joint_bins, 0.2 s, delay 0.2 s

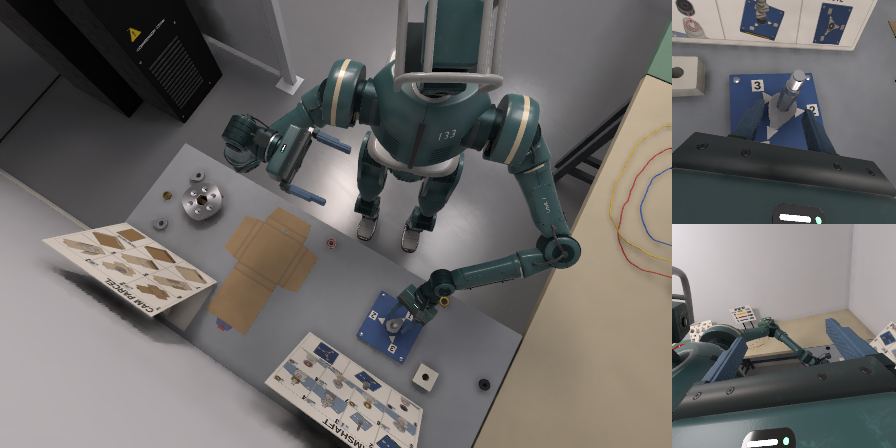R joints 57 47 1 122 -57 70 -5, 333 -150 596, 15 99 -7, 99 -15 -3, 110. L joints 61 40 -92 99 -151 37 52, 542 88 76, 60 -39 -70, -53 -85 1, 53. Torso joints 509. Base. Camera 619 -20 1304, -25 -13 -96, -28 96 -5

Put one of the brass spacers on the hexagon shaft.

129 128 128 128 128 128 128 255 151 156 109 139 163 105 98 123 127 128 128 128
